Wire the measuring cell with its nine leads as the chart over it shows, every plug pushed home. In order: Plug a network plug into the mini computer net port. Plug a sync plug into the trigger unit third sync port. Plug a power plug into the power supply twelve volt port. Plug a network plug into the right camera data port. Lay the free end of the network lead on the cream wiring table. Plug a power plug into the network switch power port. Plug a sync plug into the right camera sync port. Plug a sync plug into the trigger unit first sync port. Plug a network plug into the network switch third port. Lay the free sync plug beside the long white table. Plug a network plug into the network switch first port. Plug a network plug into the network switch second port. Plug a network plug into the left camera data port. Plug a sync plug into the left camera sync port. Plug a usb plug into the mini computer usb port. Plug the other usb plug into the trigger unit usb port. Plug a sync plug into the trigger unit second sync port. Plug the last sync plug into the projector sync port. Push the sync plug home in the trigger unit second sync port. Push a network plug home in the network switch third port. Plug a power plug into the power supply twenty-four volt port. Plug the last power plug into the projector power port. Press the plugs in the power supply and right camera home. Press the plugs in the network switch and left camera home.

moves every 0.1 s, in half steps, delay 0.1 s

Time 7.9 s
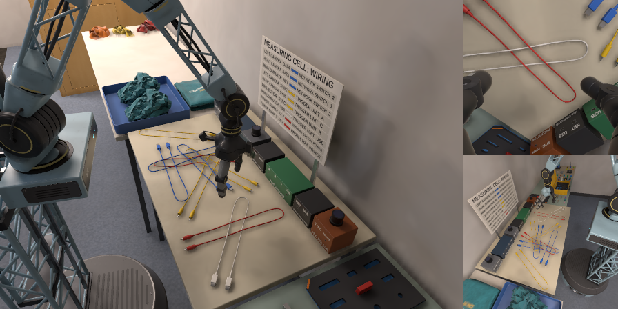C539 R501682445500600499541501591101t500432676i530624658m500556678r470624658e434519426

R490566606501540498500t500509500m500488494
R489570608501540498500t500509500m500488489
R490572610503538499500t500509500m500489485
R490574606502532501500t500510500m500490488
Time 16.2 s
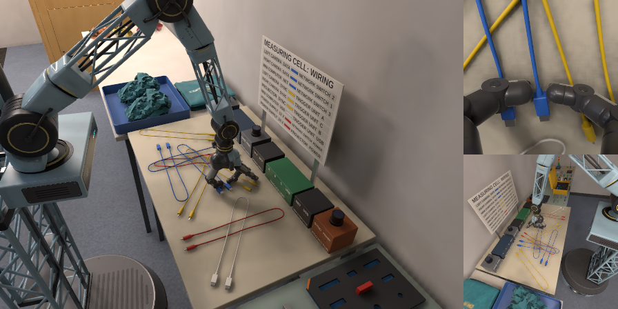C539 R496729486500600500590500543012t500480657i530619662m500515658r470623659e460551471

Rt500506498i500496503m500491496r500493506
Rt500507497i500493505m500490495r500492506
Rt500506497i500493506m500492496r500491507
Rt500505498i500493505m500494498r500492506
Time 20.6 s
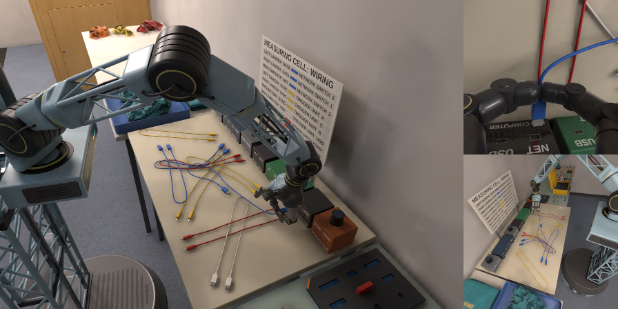C539 R544718439483598514457480588000t500488658i530595677m500508660r470605672e476570404

R505508504
hold
hold
R500500500501500498500
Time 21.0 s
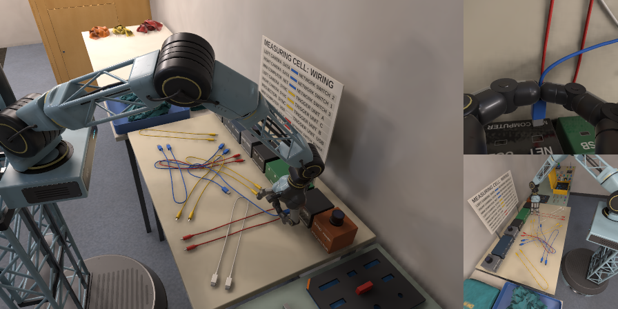C539 R546721440483598513457481588000t500488658i530595677m500508660r470605672e477573405

hold
hold
R515494507506500502500
R527490513509500505500
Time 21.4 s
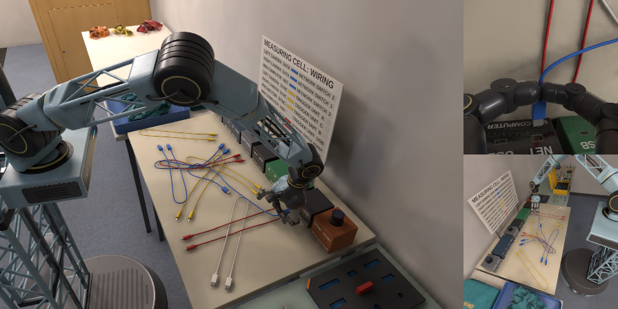C539 R546721440484598513456481588000t500488658i530595677m500508660r470605672e477572405

R526494510
R513502506
R506504506
R505504504
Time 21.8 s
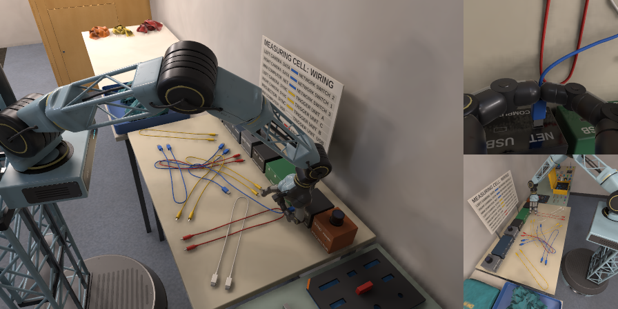C539 R550720442482597517457477587000t500488658i530595677m500508660r470605672e479577404

R505502504
R505498504500498500500
R507496504500496500500
R507496504
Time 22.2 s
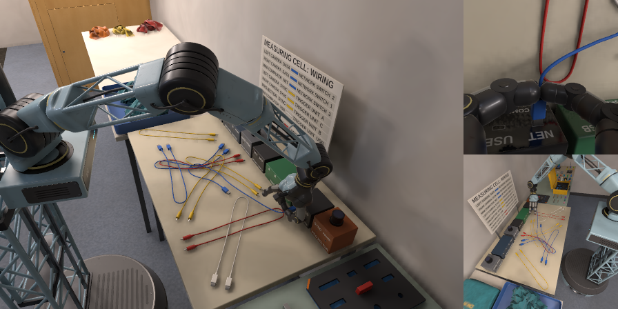C539 R551720442482597517457477587000t500488658i530595677m500508660r470605672e479578405

R505498504501498498500
hold
hold
R506498502500496500500
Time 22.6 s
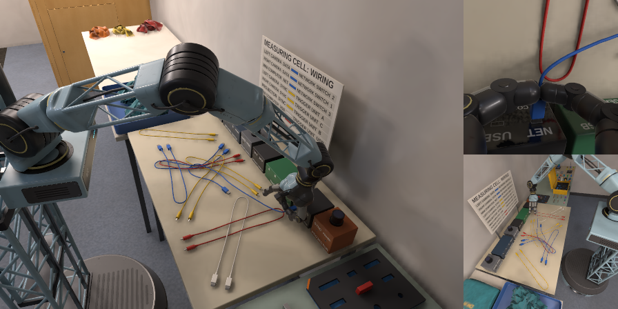C539 R552720443482597517455477586000t500488658i530595677m500508660r470605672e480578405

R509496505
R512498508500496500500
R514498509500496500500
R517498507
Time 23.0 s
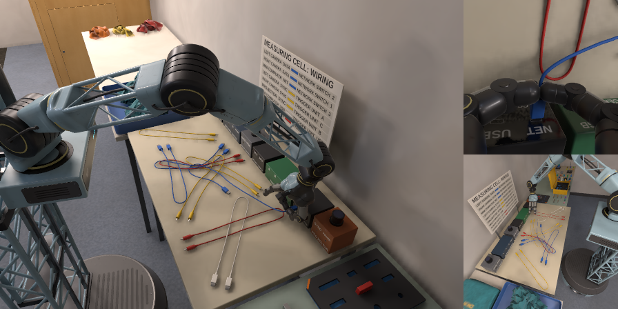C539 R552720443481597517454476585000t500488658i530595677m500508660r470605672e480579406

R518496508501498498500
R512498508501498498500
hold
hold
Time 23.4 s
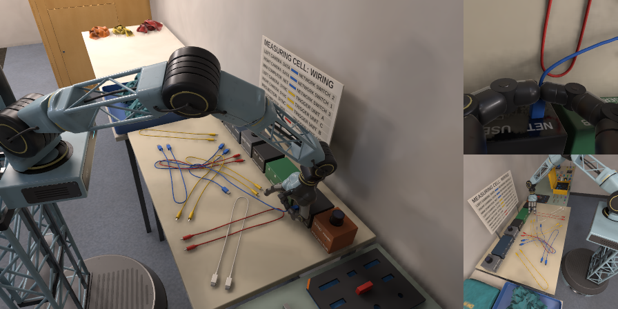C539 R554720444481597516452476585000t500487658i530595677m500508660r470605672e481580406

R505496504t500507496i500503498m500490494r500505497
R500496500t500502498i500514492m500497497r500505496
R498496499t500496499i500517491m500505499r500512491
R496496499t500494500i500522487m500508500
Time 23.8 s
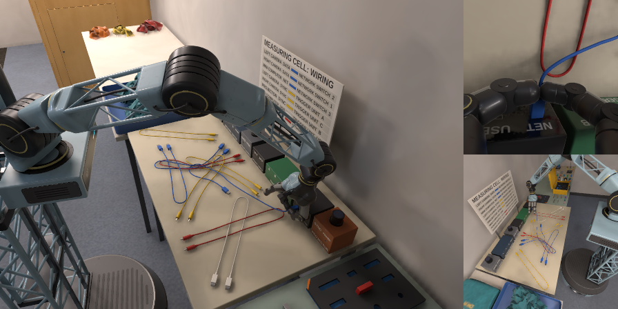C539 R553720444481597517452476585000t500487658i530598675m500508660r470608670e480580406

R498494499t500494500i500518487m500509501r500512491
R496490499t500495500m500505501r500510492
R492478498500498500500t500498500i500508493
R485464502500492500500
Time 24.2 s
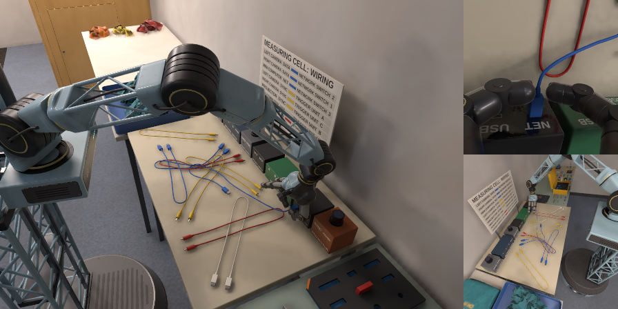C539 R553719444481597516452476584011t500482658i530621660m500516660r470621660e480578406

R461454523498476499500t500501500
R440454552497458497500t500499500m500501500
R420470580497442495500t500496500m500505500
R412486592497432495500t500492500m500508500
